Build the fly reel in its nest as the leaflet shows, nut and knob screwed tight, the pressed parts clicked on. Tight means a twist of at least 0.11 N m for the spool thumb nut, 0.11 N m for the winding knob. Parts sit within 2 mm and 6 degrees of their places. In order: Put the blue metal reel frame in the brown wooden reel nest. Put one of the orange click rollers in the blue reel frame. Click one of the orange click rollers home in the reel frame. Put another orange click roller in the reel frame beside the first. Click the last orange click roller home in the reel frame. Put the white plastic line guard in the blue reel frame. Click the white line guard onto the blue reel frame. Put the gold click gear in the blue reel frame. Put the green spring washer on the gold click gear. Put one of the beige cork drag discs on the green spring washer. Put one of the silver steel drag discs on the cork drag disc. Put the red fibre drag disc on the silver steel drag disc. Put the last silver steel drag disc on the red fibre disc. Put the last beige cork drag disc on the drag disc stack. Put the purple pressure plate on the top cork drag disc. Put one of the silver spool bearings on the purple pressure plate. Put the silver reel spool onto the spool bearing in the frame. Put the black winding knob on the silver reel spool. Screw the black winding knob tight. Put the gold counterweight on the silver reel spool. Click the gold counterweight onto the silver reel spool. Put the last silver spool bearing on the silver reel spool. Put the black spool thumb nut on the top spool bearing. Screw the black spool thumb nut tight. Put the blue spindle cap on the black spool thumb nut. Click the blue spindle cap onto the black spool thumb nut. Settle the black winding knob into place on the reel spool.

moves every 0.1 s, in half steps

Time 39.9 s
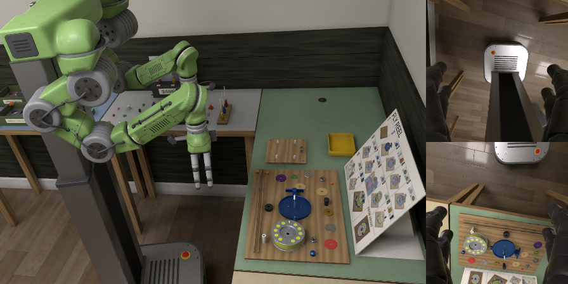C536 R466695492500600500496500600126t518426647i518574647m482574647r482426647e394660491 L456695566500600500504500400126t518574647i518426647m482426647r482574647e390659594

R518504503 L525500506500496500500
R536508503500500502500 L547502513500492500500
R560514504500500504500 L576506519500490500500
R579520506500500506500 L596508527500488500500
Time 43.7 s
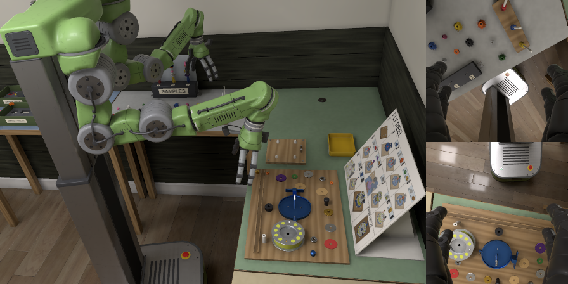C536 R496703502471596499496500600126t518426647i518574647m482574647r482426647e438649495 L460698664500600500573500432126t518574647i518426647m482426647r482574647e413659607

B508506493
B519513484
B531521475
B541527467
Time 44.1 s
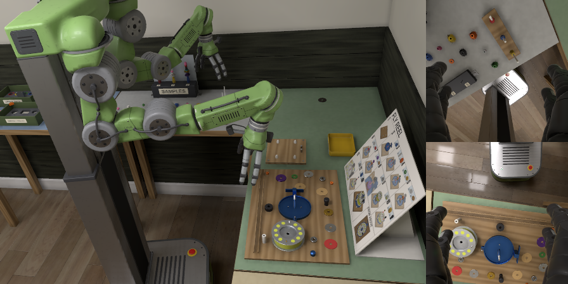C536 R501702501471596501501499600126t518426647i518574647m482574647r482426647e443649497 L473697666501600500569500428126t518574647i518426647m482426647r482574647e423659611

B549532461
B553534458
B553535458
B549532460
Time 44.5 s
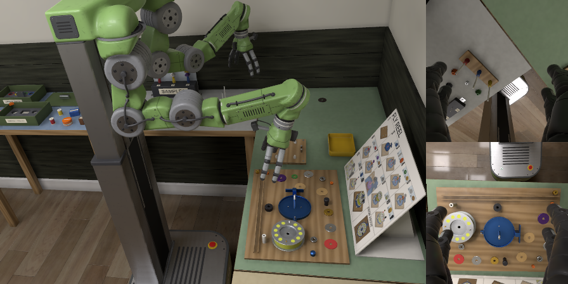C536 R518703503471596503512500599126t518426647i518574647m482574647r482426647e458649505 L508699669500600500561500421126t518574647i518426647m482426647r482574647e452659620

B542528465
B533522472
B522515481
B510507491
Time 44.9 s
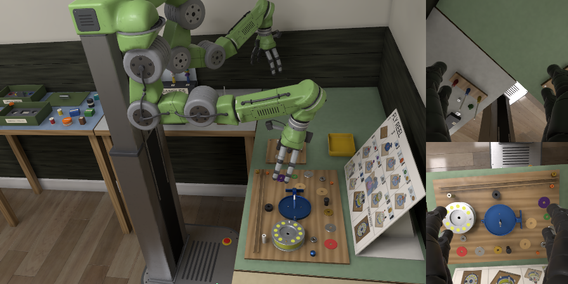C536 R529703502471596506520500598126t518426647i518574647m482574647r482426647e469649509 L533698668500600500554500416126t518574647i518426647m482426647r482574647e472659623

hold
hold
hold
hold
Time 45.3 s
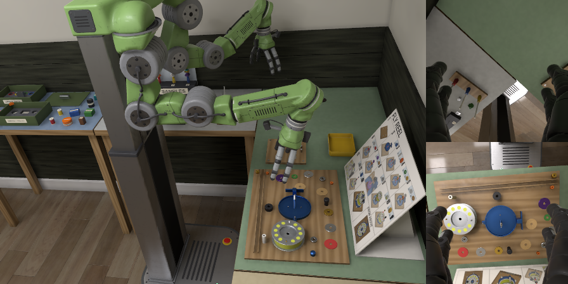C536 R527703501472596506521500598126t518426647i518574647m482574647r482426647e469649509 L531698668500600500554500416126t518574647i518426647m482426647r482574647e473659624

hold
hold
hold
hold
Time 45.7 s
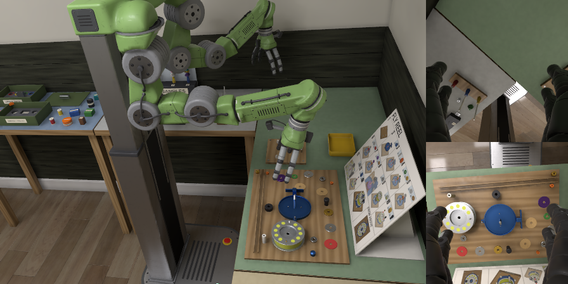C536 R529703502471596506520500598126t518426647i518574647m482574647r482426647e470649509 L533698668500600500554500416126t518574647i518426647m482426647r482574647e474659624

hold
hold
Rt500499499i500502499m500502499r500498499
Rt500492496i500508496m500508496r500492496
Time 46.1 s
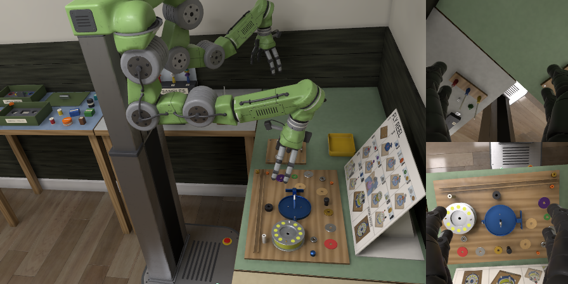C536 R528703501471596506520500598126t518425646i518575646m482575646r482425646e470649509 L532698668500600500554500416126t518574647i518426647m482426647r482574647e473659624

Rt500482489i500518490m500518490r500482490
Rt500476484i500524485m500524485r500476485
Rt500481485i500521486m500521486r500479486
hold
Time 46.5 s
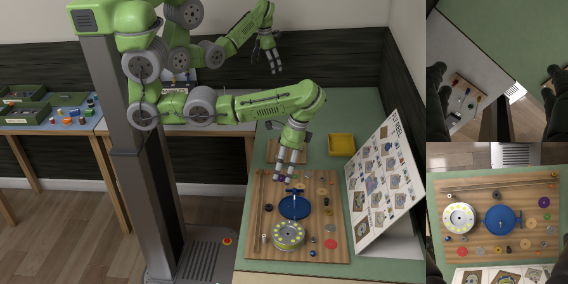C536 R528703502471596506520500598126t518400629i518599631m482599631r482401631e470649509 L532698668500600500554500416126t518574647i518426647m482426647r482574647e473659624

Rt500497496
hold
hold
Rt500501501i500499500m500499500r500501500
Rt500506506i500493505m500493505r500507505
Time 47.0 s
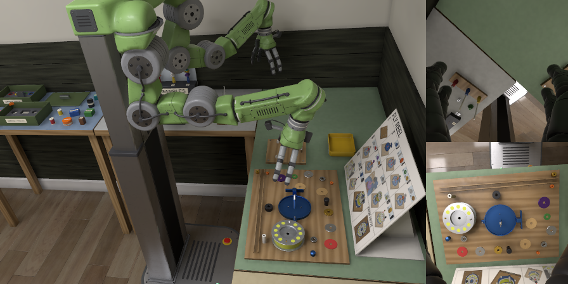C536 R528703501471596506520500598126t518399627i518602629m482602629r482398629e470649509 L532698668500600500554500416126t518574647i518426647m482426647r482574647e474659624

Rt500516513i500484511m500484511r500516511
Rt500523517i500477515m500477515r500523515
Rt500521513i500479512m500479512r500521512
Rt500512507
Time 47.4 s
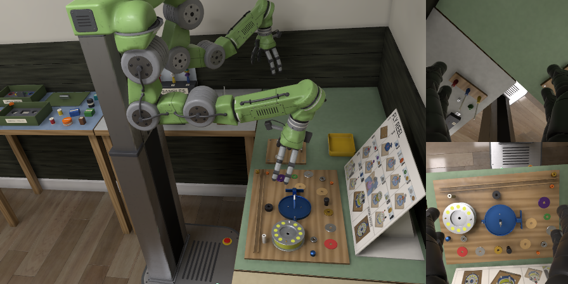C536 R528703501471596506520500598126t518422644i518581643m482581643r482419643e470649509 L532698668500600500554500416126t518574647i518426647m482426647r482574647e473659624

Ri500493503m500493503r500507503
hold
hold
R497502499 L497502499
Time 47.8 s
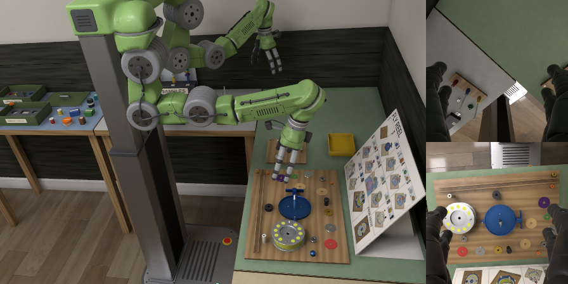C536 R528703501471596506520500598126t518426647i518574646m482574646r482426646e470649509 L532698668500600500554500416126t518574647i518426647m482426647r482574647e474659624

R497514499e502516499 L497514499e502516499
R497532499e502532499 L497532499e502532499
R497546499e502546499 L497546499e500544500
R498552501e502552499 L497550499e500550500
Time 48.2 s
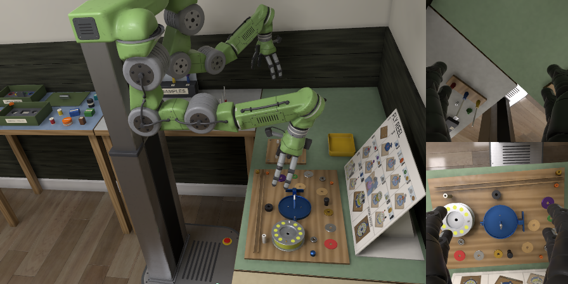C536 R528711501471596506520500598126t518426647i518574646m482574646r482426646e470655509 L532706668500600500554500416126t518574647i518426647m482426647r482574647e473664624

R497550499e502552499 L497550499e500550500
R497540499e502542499 L498540501e503544501
R497526499e500530500 L497526499e503532503
L497508499
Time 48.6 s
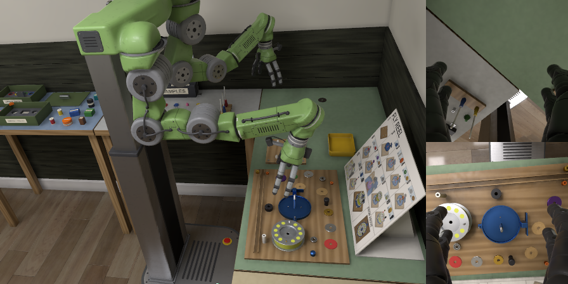C536 R528718501471596506521500598126t518426647i518574646m482574646r482426646e470664509 L532713668500600500554500416126t518574647i518426647m482426647r482574647e474674624

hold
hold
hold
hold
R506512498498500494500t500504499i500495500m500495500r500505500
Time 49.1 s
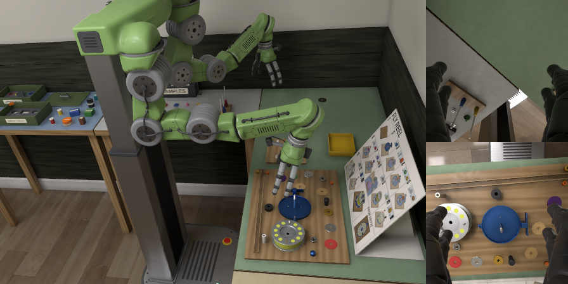C536 R528718501471596506520500598126t518426647i518574646m482574646r482426646e470664509 L532713668500600500554500416126t518574647i518426647m482426647r482574647e474674624

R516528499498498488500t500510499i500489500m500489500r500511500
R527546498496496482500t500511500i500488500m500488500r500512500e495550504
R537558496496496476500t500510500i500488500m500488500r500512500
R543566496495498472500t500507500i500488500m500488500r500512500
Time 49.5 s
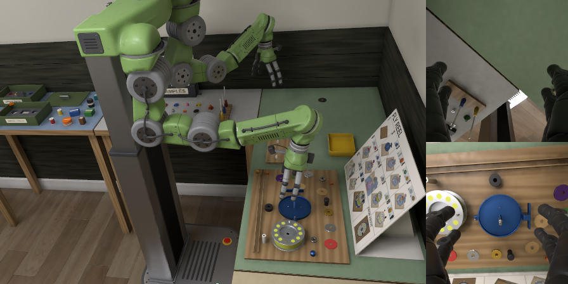C536 R534727501482598503518500598106t518438647i518560647m482560647r482440647e469674509 L532713668500600500554500416126t518574647i518426647m482426647r482574647e474674624

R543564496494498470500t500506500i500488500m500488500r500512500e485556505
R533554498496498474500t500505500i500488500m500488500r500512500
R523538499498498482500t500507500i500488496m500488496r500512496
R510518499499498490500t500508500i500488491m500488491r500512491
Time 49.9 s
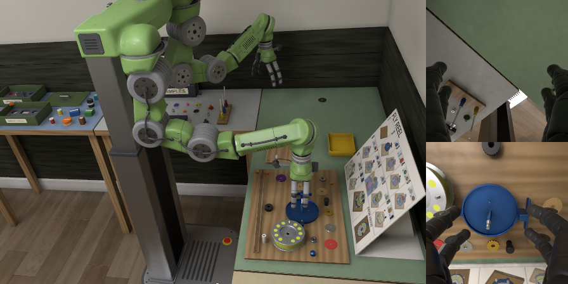C536 R542738501498600501517500599083t518446647i518545646m482545646r482455646e467683510 L532713668500600500554500416126t518574647i518426647m482426647r482574647e474674624

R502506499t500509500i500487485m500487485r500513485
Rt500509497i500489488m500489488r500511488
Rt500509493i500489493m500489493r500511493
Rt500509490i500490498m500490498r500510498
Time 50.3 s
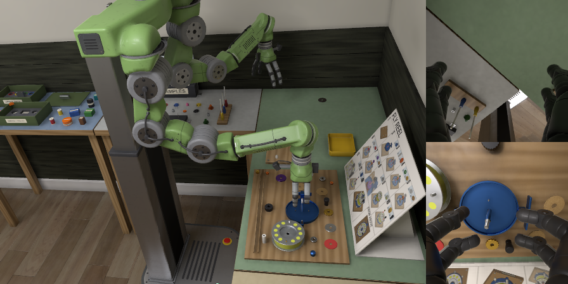C536 R543739501499600500516500599055t518459643i518529631m482529631r482471631e467684510 L532713668500600500554500416126t518574647i518426647m482426647r482574647e474674624

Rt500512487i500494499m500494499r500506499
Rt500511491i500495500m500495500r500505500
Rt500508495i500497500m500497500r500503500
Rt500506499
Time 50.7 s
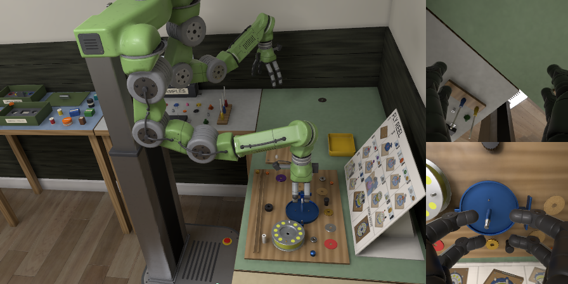C536 R543739501500600500516500599034t518472631i518522631m482522631r482478631e467684510 L532713668500600500554500416126t518574647i518426647m482426647r482574647e474674624

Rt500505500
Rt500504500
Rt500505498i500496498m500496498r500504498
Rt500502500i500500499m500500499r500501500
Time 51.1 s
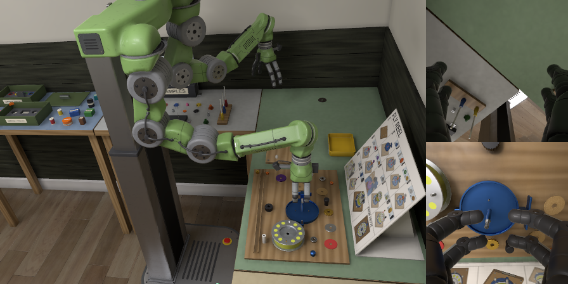C536 R543739501500600500516500599028t518477631i518521631m482521631r482479631e467684510 L532713668500600500554500416126t518574647i518426647m482426647r482574647e474674624

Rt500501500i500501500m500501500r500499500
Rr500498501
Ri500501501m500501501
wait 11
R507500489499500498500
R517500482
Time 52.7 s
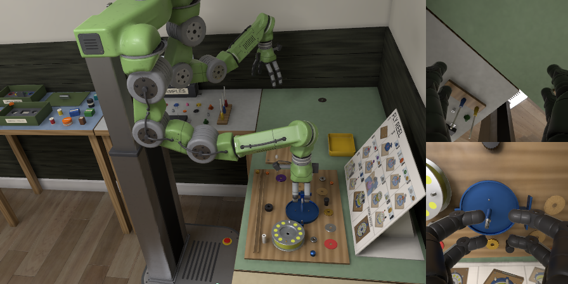C536 R543739500500600500516500599026t518479631i518521631m482521631r482479631e467684510 L532713668500600500554500416126t518574647i518426647m482426647r482574647e474674624

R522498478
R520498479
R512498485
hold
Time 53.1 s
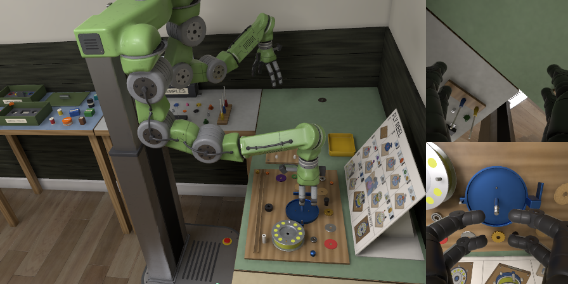C536 R548739496500600500516500599026t518479631i518521631m482521631r482479631e471683508 L533713668500600500554500416126t518574647i518426647m482426647r482574647e474674624

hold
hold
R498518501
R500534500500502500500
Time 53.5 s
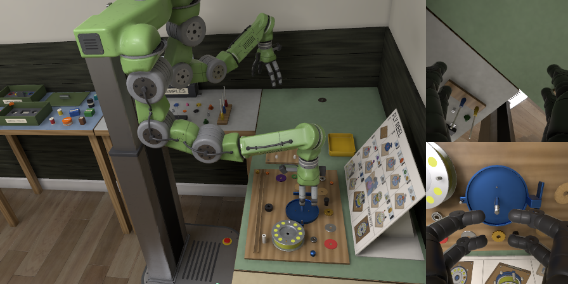C536 R548740496500600500516500599026t518479631i518521631m482521631r482479631e471683508 L532713668500600500554500416126t518574647i518426647m482426647r482574647e474674624

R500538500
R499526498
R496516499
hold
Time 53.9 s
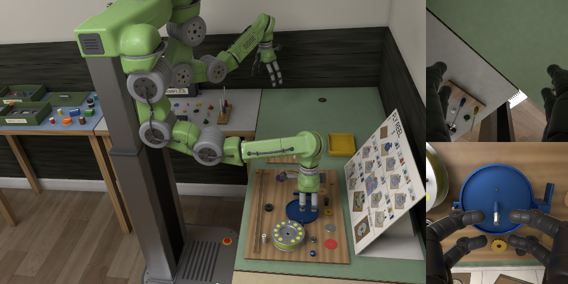C536 R548747496500600500517500599026t518479631i518521631m482521631r482479631e471686508 L533713668500600500554500416126t518574647i518426647m482426647r482574647e474674624

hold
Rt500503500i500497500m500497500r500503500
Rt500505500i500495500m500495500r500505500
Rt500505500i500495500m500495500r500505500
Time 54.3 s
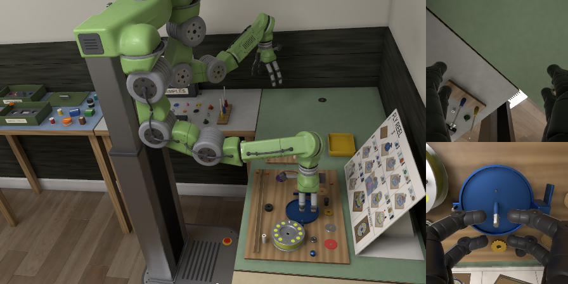C536 R548747496500600500517500599021t518482630i518519631m482519631r482481631e471686508 L532713668500600500554500416126t518574647i518426647m482426647r482574647e474674624

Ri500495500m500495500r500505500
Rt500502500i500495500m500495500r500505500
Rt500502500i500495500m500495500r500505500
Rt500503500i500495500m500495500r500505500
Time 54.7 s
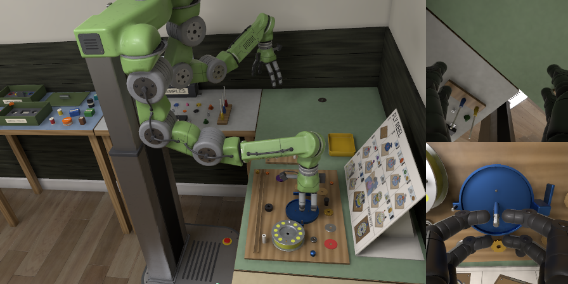C536 R548747496500600500517500599012t518485631i518513631m482513631r482487631e471686508 L532713668500600500554500416126t518574647i518426647m482426647r482574647e474674624

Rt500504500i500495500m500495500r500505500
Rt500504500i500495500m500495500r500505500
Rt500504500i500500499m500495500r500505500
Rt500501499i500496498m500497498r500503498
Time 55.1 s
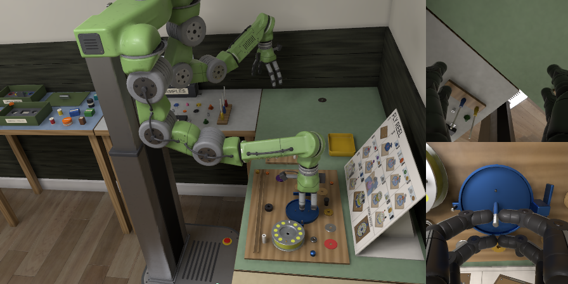C536 R548747496500600500517500599005t518489631i518510631m482507631r482493631e471686508 L532713668500600500554500416126t518574647i518426647m482426647r482574647e474674624

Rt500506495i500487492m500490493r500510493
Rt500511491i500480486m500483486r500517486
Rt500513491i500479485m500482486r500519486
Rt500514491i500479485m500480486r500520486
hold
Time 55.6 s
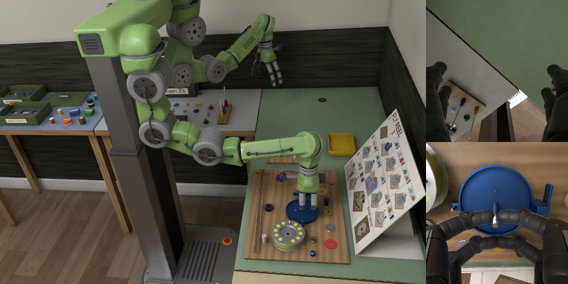C536 R548747496500600500517500599003t518490630i518508631m482505629r482495629e471686508 L532713668500600500554500416126t518574647i518426647m482426647r482574647e474674624

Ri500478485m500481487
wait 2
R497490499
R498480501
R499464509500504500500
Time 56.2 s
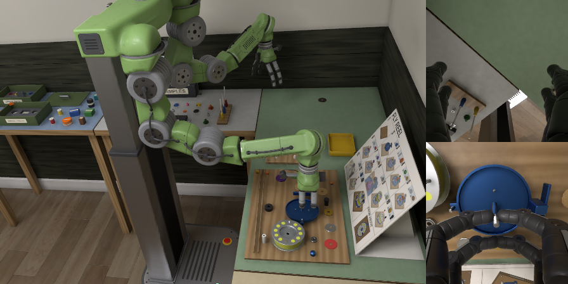C536 R548744496500600500517500599002t518490630i518508631m482505629r482495629e471685508 L533713668500600500554500416126t518574647i518426647m482426647r482574647e474674624

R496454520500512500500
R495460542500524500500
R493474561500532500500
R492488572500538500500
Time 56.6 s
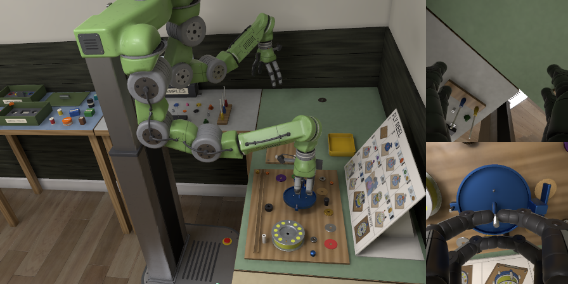C536 R547737506501600499535500594002t518490630i518508631m482505629r482495629e470684511 L532713668500600500554500416126t518574647i518426647m482426647r482574647e474674624

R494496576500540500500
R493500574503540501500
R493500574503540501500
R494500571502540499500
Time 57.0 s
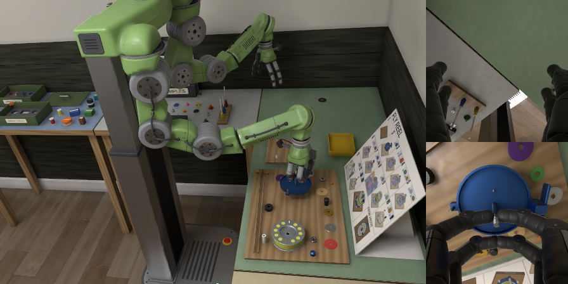C536 R546738522500600499561501579002t518490630i518508631m482505629r482495629e469686516 L533713668500600500554500416126t518574647i518426647m482426647r482574647e474674624

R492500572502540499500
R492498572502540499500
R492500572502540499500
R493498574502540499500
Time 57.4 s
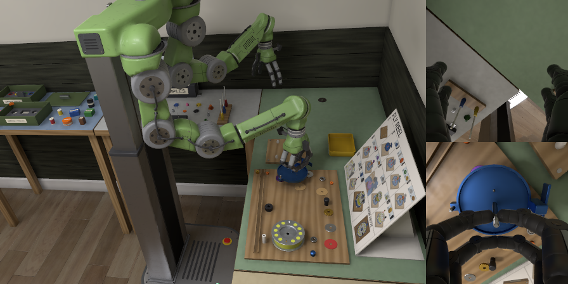C536 R545738538500600499581500558002t518490630i518508631m482505629r482495629e470688521 L532713668500600500554500416126t518574647i518426647m482426647r482574647e474674624

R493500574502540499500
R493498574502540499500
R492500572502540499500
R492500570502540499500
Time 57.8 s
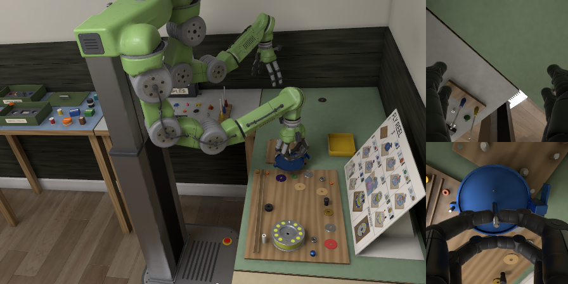C536 R544739552500600499593500536002t518490630i518508631m482505629r482495629e471689527 L533713668500600500554500416126t518574647i518426647m482426647r482574647e474674624

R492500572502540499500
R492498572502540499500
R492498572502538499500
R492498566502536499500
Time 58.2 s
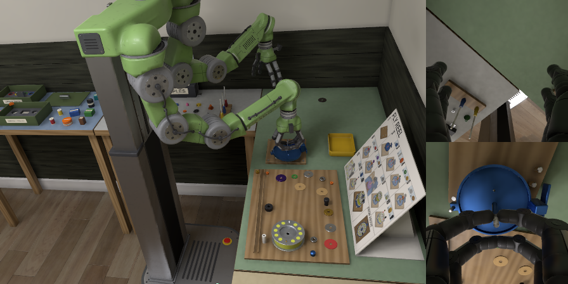C536 R543739567500600499600500508002t518490630i518508631m482505629r482495629e474689533 L532713668500600500554500416126t518574647i518426647m482426647r482574647e474674624

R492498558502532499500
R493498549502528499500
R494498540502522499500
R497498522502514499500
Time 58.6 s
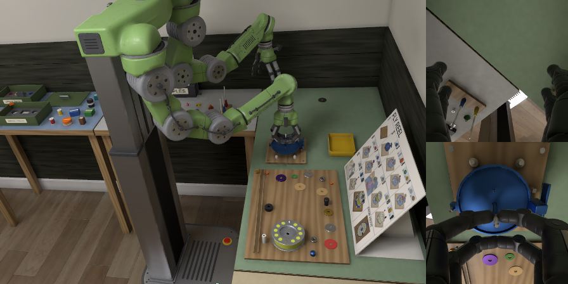C536 R542739578500600500599500487002t518490630i518508631m482505629r482495629e476688538 L532713668500600500554500416126t518574647i518426647m482426647r482574647e474674624

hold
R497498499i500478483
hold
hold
